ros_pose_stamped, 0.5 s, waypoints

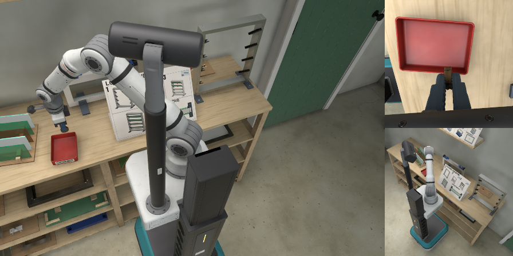R 427 415 129, 0 0 -100, 100 3 0, 9. Base. Camera -528 292 1202, 55 -30 -78, -39 -92 8
pose: {position: {x: 0.4265, y: 0.4155, z: 0.1292}, orientation: {x: 0.696, y: 0.718, z: 0.000, w: 0.002}}
gripper: {position: 0.0088}
base: {forward: 0.0000, left: 0.0000, turn_left: 0.000}

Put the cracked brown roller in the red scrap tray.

pose: {position: {x: 0.3987, y: 0.4402, z: 0.0844}, orientation: {x: 0.696, y: 0.718, z: 0.001, w: 0.000}}
gripper: {position: 0.0000}
base: {forward: 0.0001, left: 0.0000, turn_left: 0.000}
